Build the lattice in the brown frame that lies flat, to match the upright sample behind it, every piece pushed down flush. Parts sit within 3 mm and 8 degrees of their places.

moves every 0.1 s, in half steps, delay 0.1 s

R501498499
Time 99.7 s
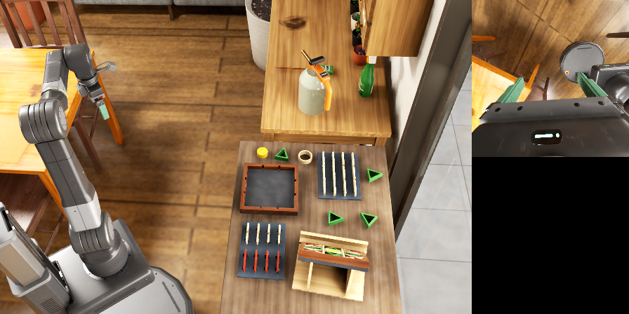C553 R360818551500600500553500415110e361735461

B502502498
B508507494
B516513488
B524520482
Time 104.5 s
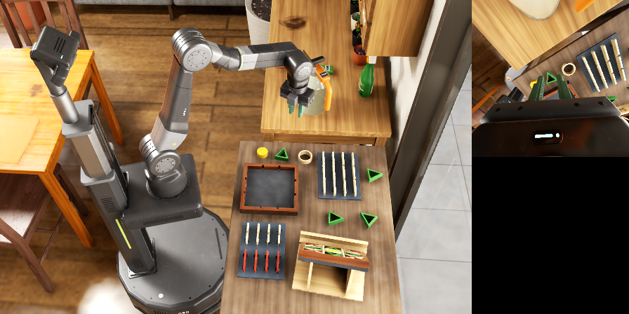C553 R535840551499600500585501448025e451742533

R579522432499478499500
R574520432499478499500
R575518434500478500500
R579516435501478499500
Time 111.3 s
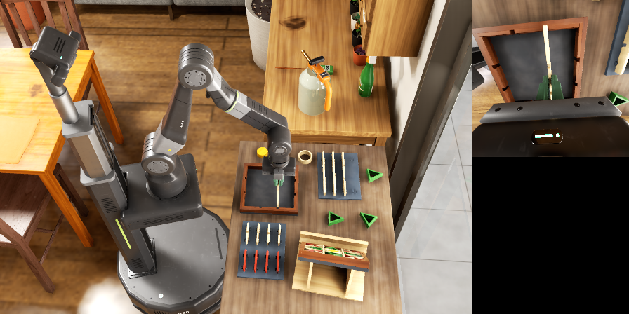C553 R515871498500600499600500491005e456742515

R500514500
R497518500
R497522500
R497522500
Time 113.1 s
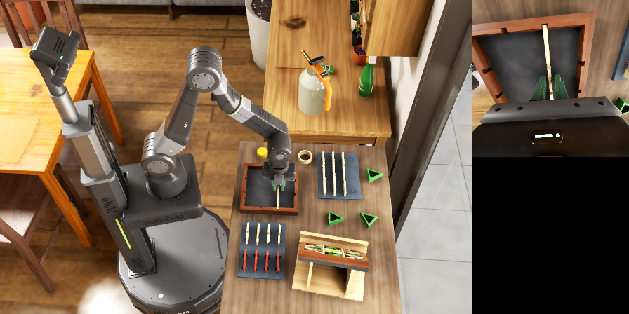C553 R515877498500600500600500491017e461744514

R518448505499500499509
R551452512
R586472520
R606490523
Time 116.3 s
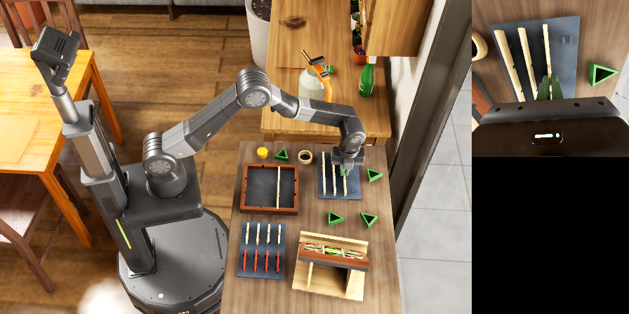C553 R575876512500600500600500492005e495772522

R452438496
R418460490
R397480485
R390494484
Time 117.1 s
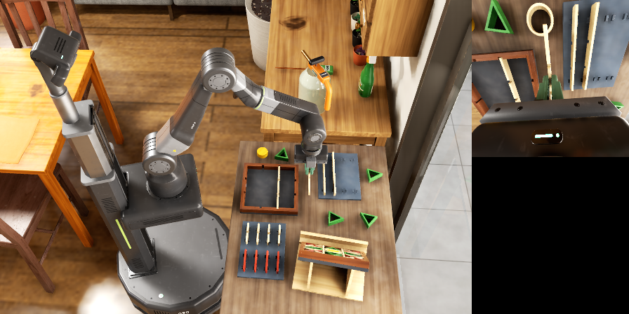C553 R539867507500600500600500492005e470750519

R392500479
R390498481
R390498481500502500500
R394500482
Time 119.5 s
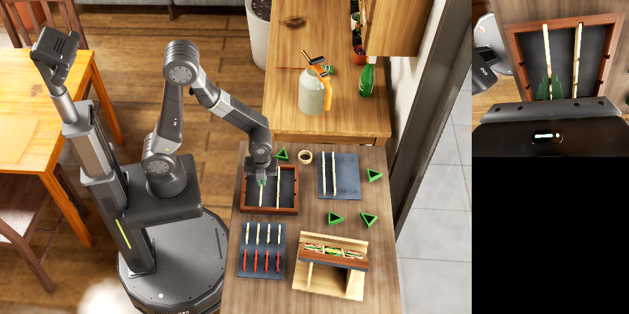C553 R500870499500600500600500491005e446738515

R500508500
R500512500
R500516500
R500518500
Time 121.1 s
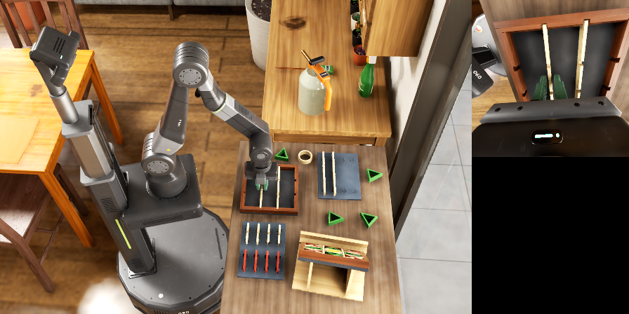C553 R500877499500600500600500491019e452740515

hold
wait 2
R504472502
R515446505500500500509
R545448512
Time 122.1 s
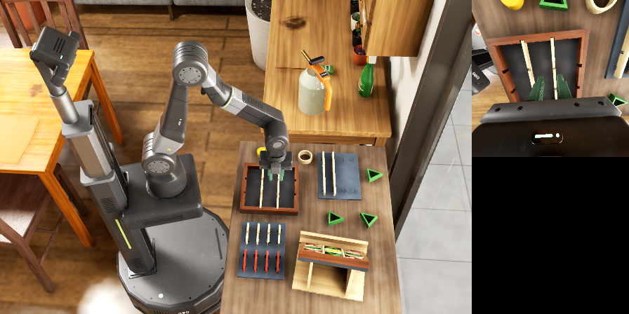C553 R515867503500600500600500491026e453741516

R596502525
R597500529
R597500529
R593504527
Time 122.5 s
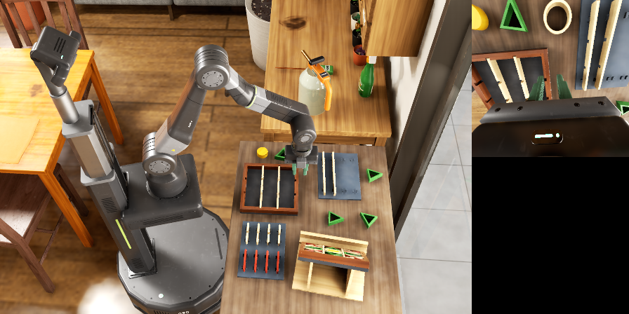C553 R537868508499600500600501492026e468748519

R584508522
R561514514
R535516508
R515508505
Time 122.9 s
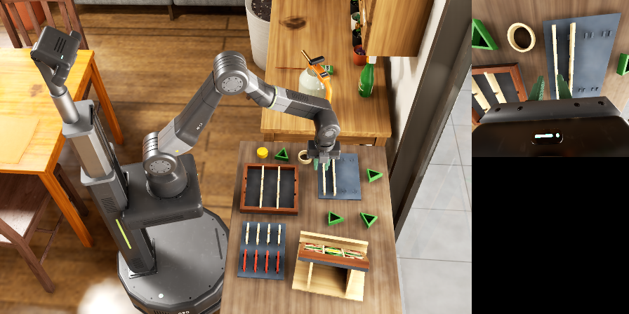C553 R556870514499600500600501492026e481758522

hold
hold
hold
hold
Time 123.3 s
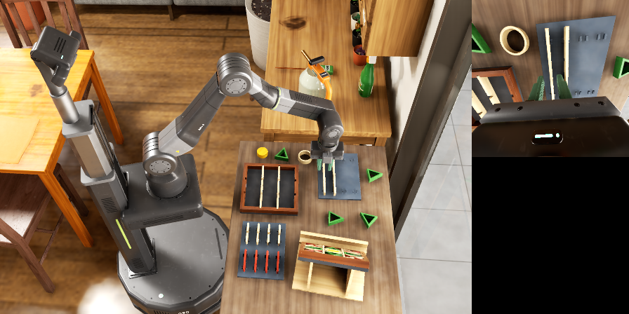C553 R557871514500600500600500492026e482759522

hold
R500512500
R500526500
R500530500
R497524500500500500474
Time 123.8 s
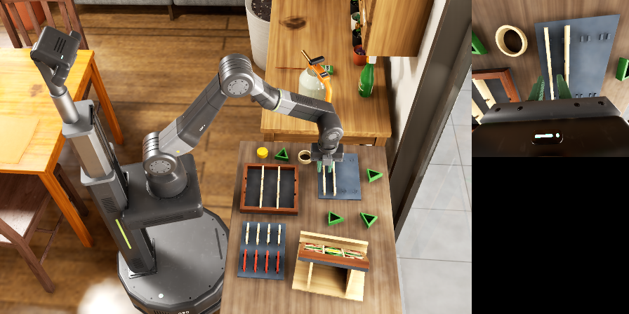C553 R557876514500600500600500492026e484761522

R499516499
R499508499
hold
R499500501
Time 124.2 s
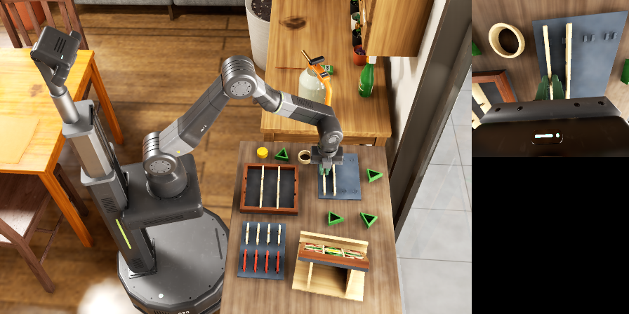C553 R557878514500600500600500492005e485762522

hold
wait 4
R497470500
R494444497500504500500
R480444491500516500500
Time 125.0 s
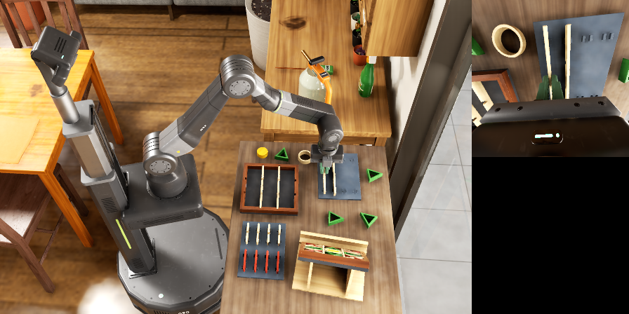C553 R557872514500600500600500491005e482759522

R465466484500530500500
R459482481500536500500
R458490482500536500500
R458492485500536500500
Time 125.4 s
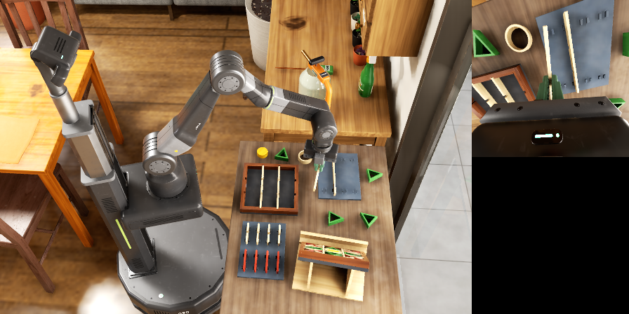C553 R549867510500600500594500467005e475753520

R458494485500536500500
R456498484499536501500
R458498482499536501500
R459498484500534500500
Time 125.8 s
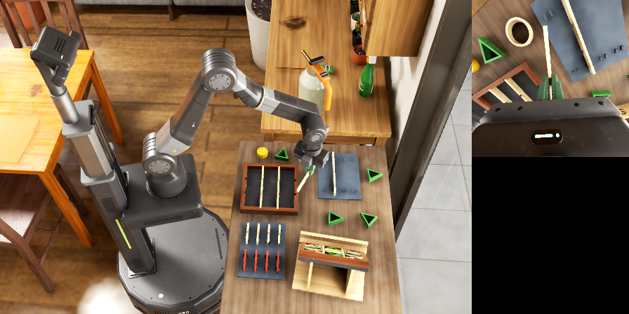C553 R541867507500600500584500445005e471750519

R459498484500534500500
R459500484500536500500
R459498484500536500500
R458498482500536500500
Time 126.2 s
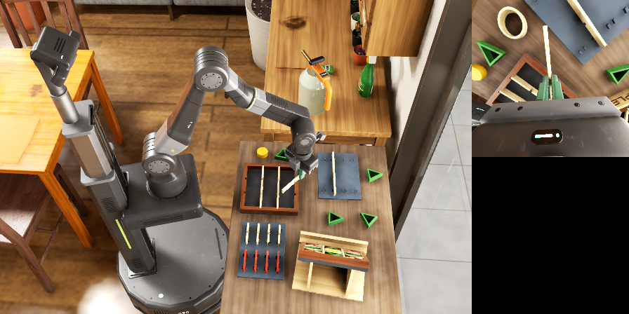C553 R533867503500600500566500425005e466747517

R458498482500536500500
R458500482500536500500
R456498484500536500500
R456500484500536500500
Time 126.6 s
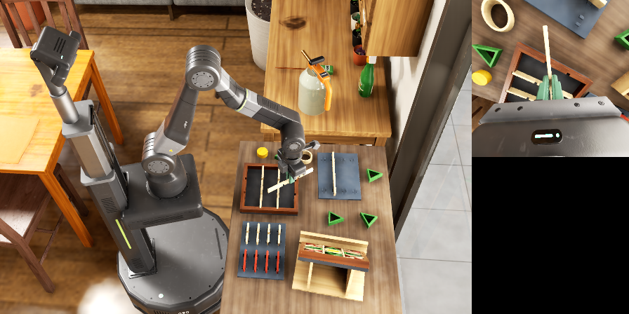C553 R524867499500600500544500410005e460744515

R458500482499536501500
R458500482499536501500
R458500482500536500500
R458500482500536500500
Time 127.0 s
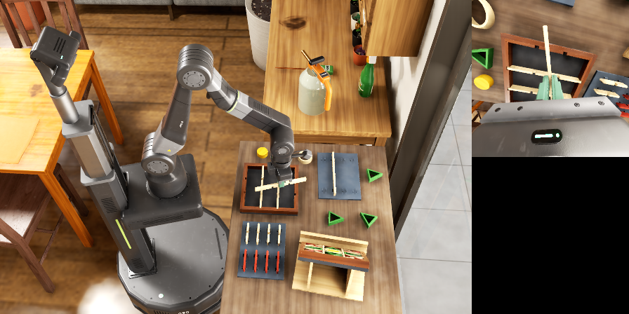C553 R514867495500600500514500401005e453741513

R459502484500534500500
R468504487500528500500
R476508490500520500500
R487510495500510500500
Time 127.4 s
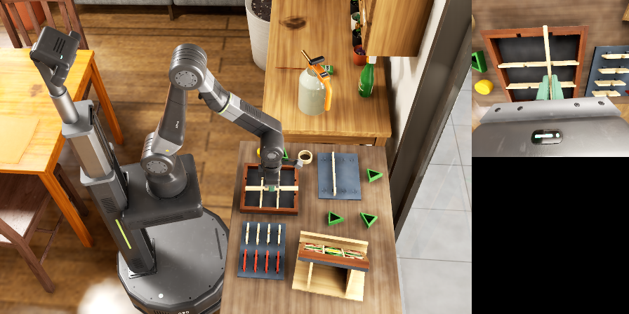C553 R507868491500600500493500400005e450740512

R494512500
R497510500
R499506499
hold
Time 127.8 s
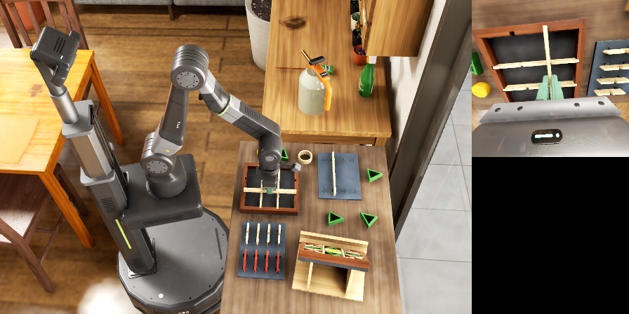C553 R507870491500600500492500400005e452740512

R499500501
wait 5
R499500501
R497504503500502500500
R496508501
R497510500
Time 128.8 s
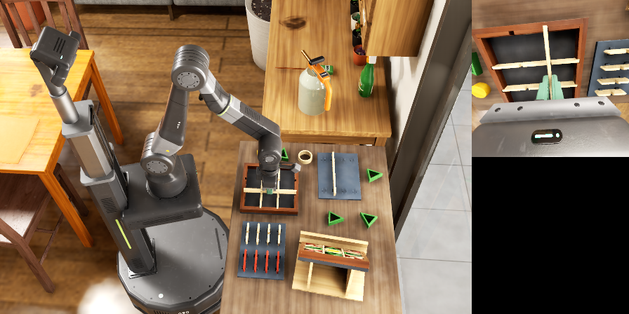C553 R507871491499600500491500400005e452741512

R500514500
R499518501
R497522500
R497522500
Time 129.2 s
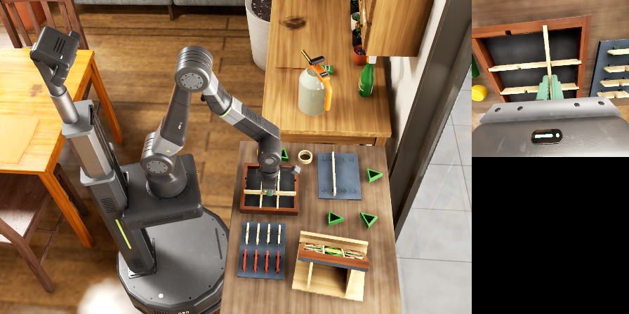C553 R506875491499600500491500400005e456742511

R499514501
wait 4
R499504501500500500515
R499504501500500500512
hold
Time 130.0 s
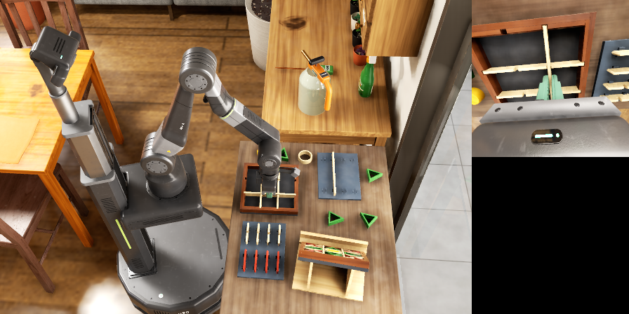C553 R506877491499600500491500400005e457743511

hold
hold
hold
hold
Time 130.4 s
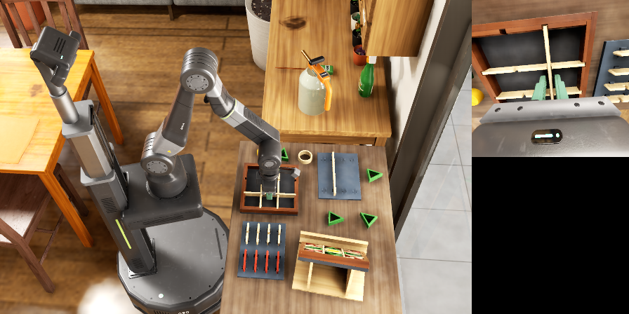C553 R506878491499600500491500400017e458743511

hold
R504470502500502500500
R510446504500508500509
R524450510500520500500
R541470516500530500500
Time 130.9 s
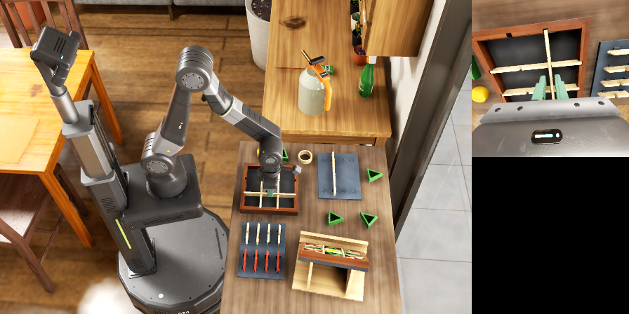C553 R508870492500600500486500401020e453741512

R548484518500536500500
R549492517500536500500
R548498515500536500500
R548500515500536500500
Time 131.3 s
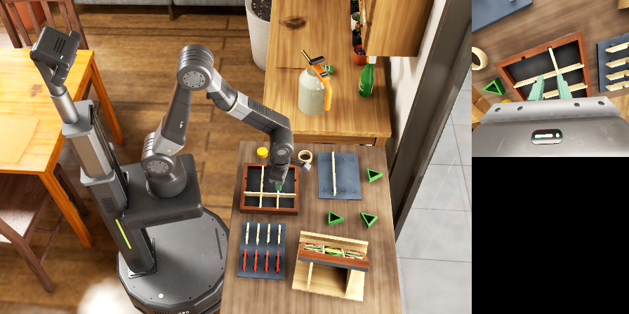C553 R517867495499600500464500407026e456742513

R546500517500536500500
R548498518500536497500
R546498519500536497500
R545498518500536500500
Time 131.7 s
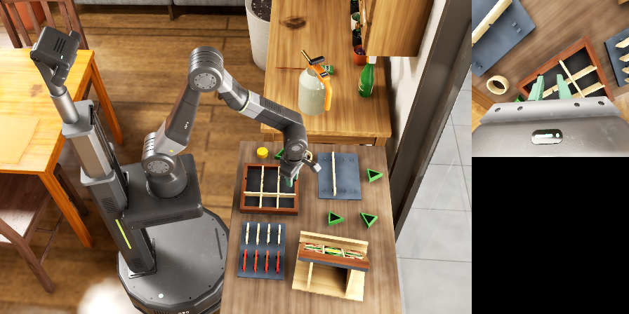C553 R529868499500600500437500422026e464746515

R545500518500536500500
R545500518500534500500
R545500518501534499500
R546500517501536499500
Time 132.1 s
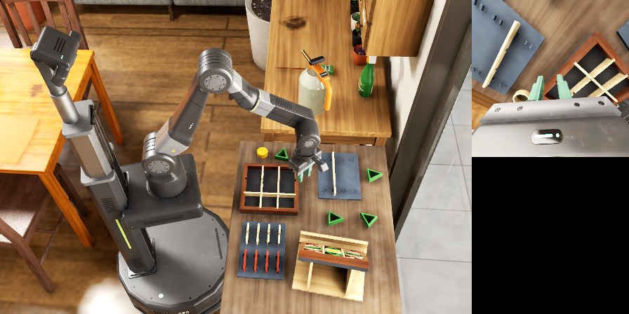C553 R540868503499600500419499441026e471750517

R546498517499536499500
R545498518500536500500
R543498519500536500500
R545500518500536500500
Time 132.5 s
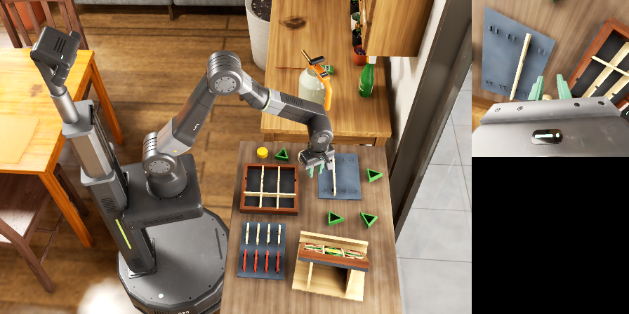C553 R549868507499600500407500462026e475753519

R546500517500536497500
R546502517500536497500
R544504516500534500500
R541506516500530500500
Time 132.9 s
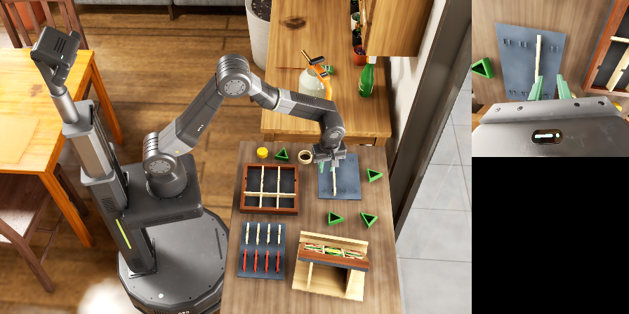C553 R559868510500600500401500489026e482759520

R531510512500522500500
R518510507500514500500
R507506502501508499500
hold
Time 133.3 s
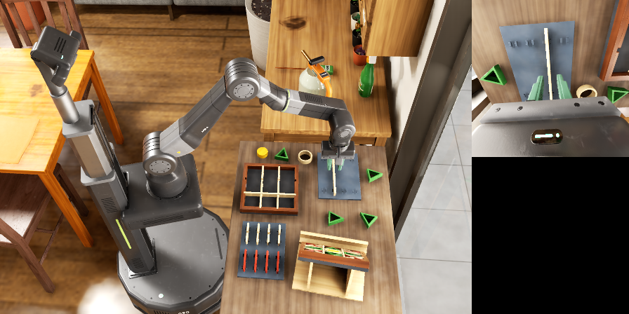C553 R566870513499600500400499507026e487764522

hold
R499498501
R499502501
R497512500
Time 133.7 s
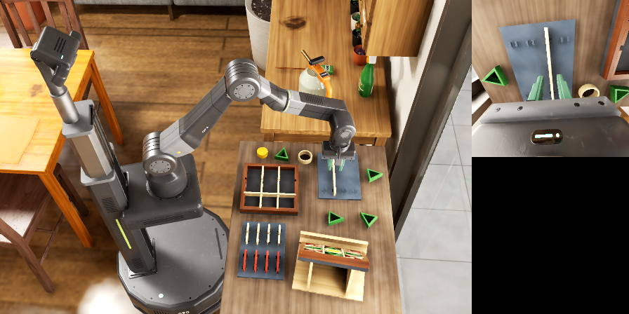C553 R566871513500600501400500508026e487764522

R496524498
R499528499
R499526499499500499474
R497518500
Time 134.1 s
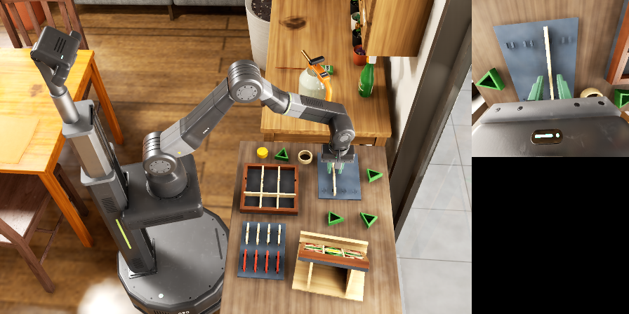C553 R566876513500600500400500508026e490766522

R499510501500500500500
hold
R497500500
hold
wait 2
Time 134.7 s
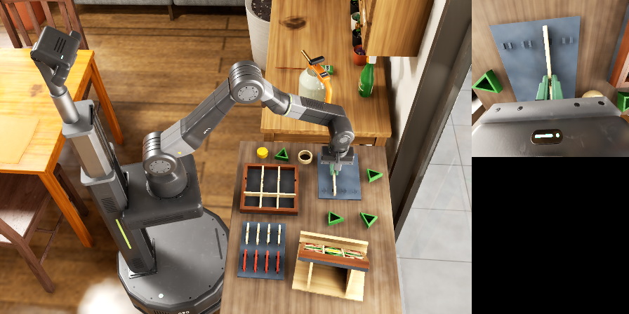C553 R566878513500600500400500508005e490767522

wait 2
R497470500500498500500
R492442500500494500500
R473442498500480500500
R455464496500468500500
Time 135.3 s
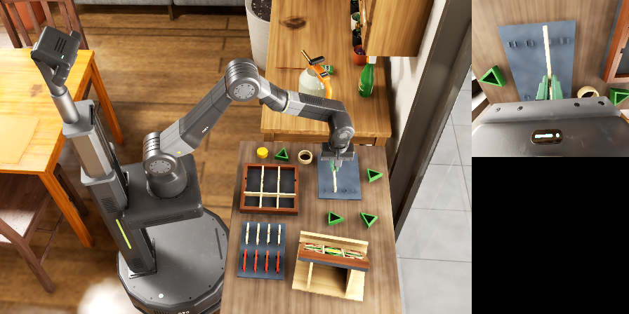C553 R564869513500600500400500501005e485762522

R449480493500462500500
R448490495500462500500
R448496495500462500500
R446498496500462500500
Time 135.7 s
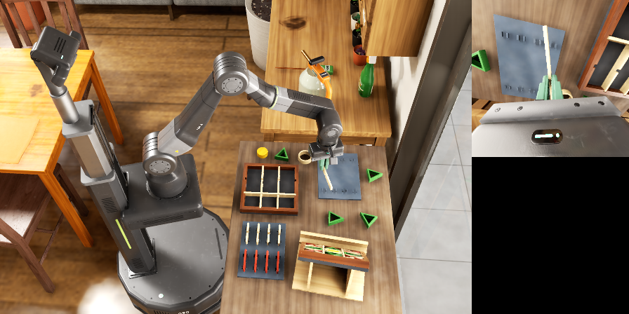C553 R553867511500600500404500473005e477755521

R446498496500462500500
R448498498500460500500
R449500496499460501500
R448500495499462501500
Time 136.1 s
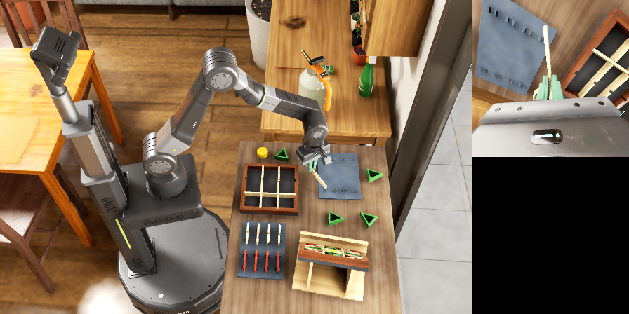C553 R542867510500600500416500445005e470750520

R448500492500462500500
R448498492500462500500
R451496492500462500500
R449496493501462501500
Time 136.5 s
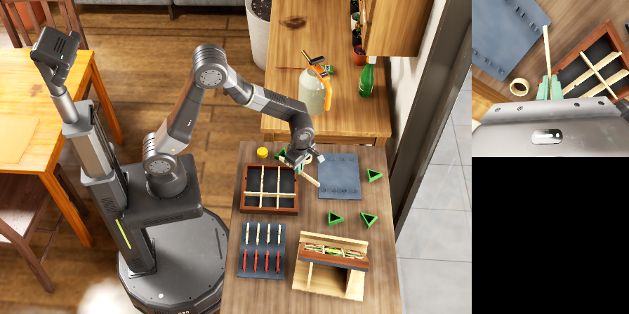C553 R532867509500600500433500426005e465747519

R448498495500462500500
R446498496500462500500
R448498495499462501500
R451498495499462501500
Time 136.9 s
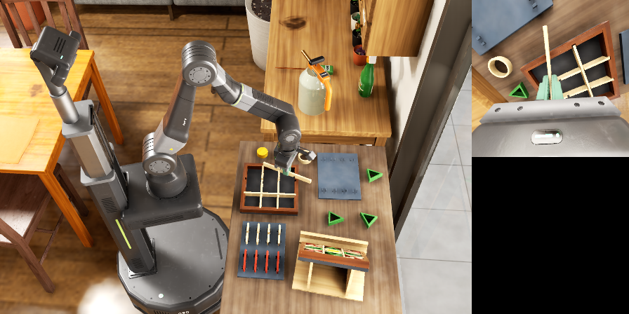C553 R520867507500600500460500408005e456742518

R451500495500462500500
R451502495500462500500
R456506495500468500500
R468508498500478500500
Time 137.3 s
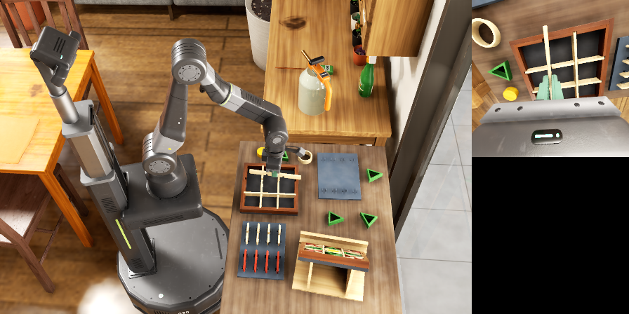C553 R511867506500600500484500401005e451740518

R483510500500488500500
R494512500
R499512501
R499508501
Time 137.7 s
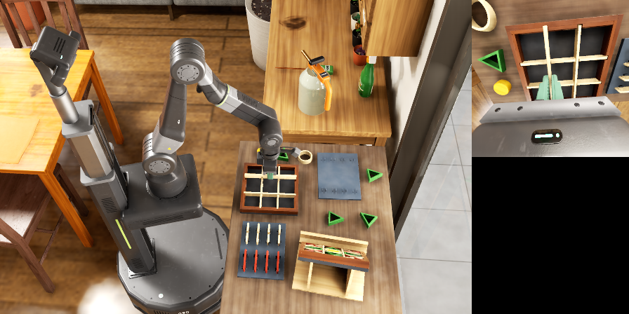C553 R508870506500600500491500400005e450740518

hold
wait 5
R499502501
R499504501
R499508501
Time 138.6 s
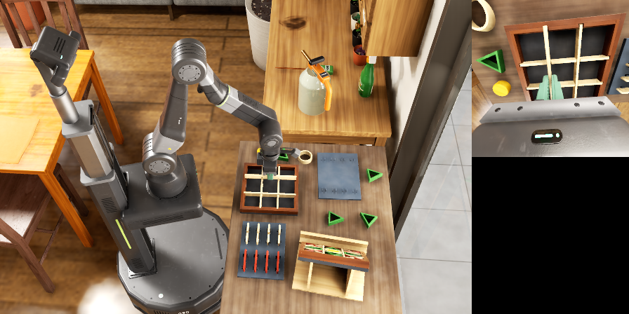C553 R508871506500600500491500400005e451740518

R499512501
R499516501
R497518500
R499522501
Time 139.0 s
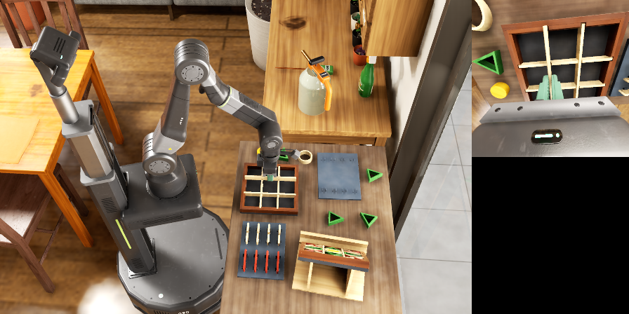C553 R508874506500600500491500400005e454741518

R499524501
hold
R499506501
hold
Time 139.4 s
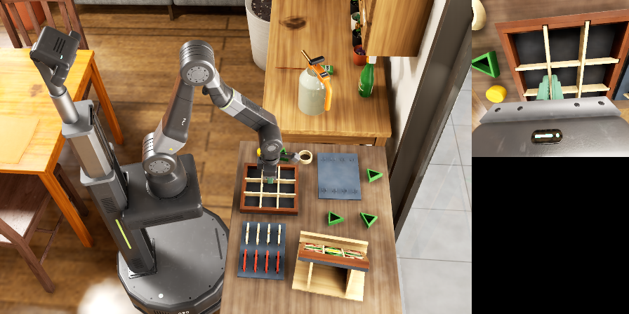C553 R508877506500600500491500400005e456742519

hold
hold
R499506501500500500514
R499506501500500500512
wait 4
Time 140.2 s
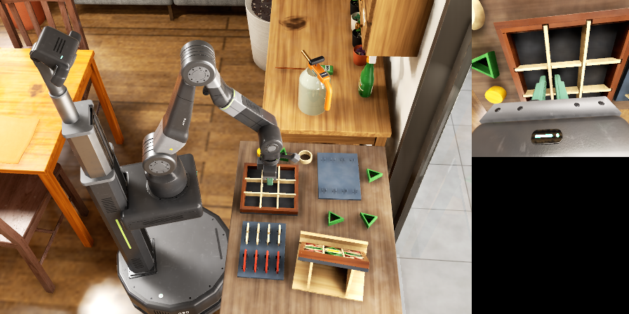C553 R508878507500600500491500400017e457743519

hold
hold
R497474494500504500500
R493452487500510500509
R486454474501520499500
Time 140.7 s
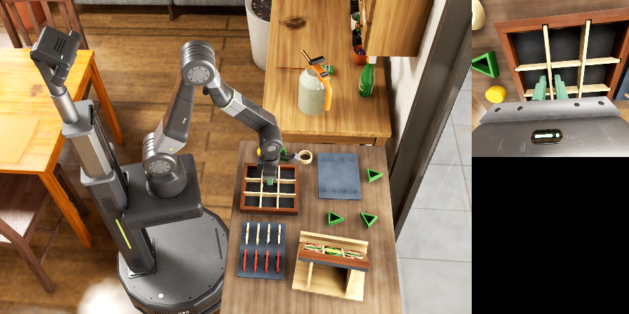C553 R508876506499600500490500400017e455742518

R482472464500530500500
R481486457500536500500
R481492457500538500500
R481496460500536500500
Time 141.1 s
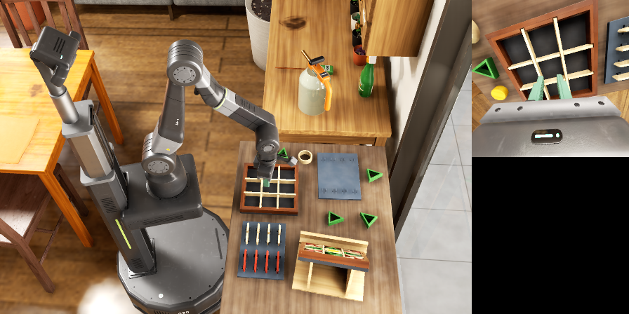C553 R505869499500600500470500404026e448739515

R481498460499536501500
R482498459499536501500
R482500459500536500500
R481500457500536500500
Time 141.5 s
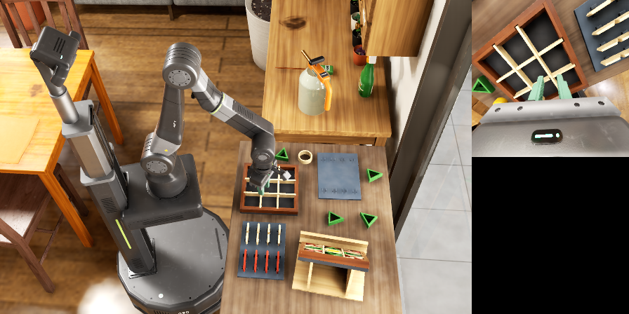C553 R501868490499600500445500416026e446738511

R481500457500536500500
R481500457499536499500
R482498459497536500500
R484498460499536501500
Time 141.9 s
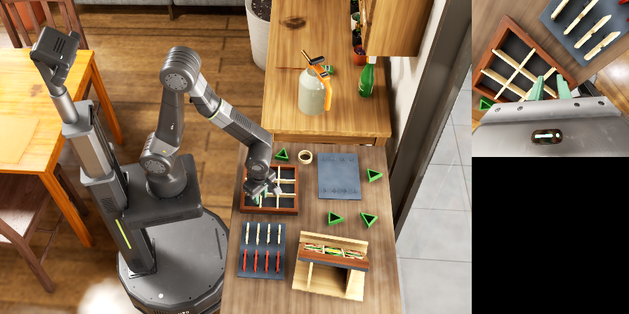C553 R497868480500600501425501434026e445738508

R484498460500536500500
R482498459500536500500
R480498459500536500500
R478500460500536500500
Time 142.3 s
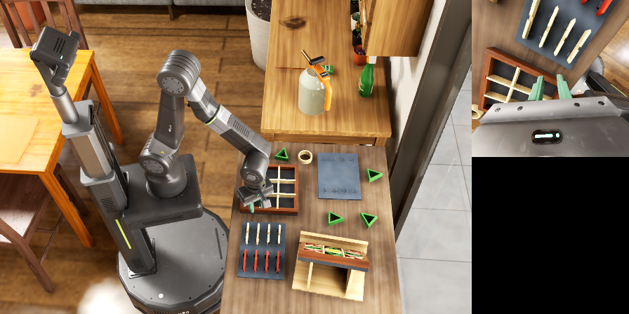C553 R493868470500600501408500460026e444738503

R481498460499536501500
R481500460499536501500
R481502460499536499500
R482504461499534499500
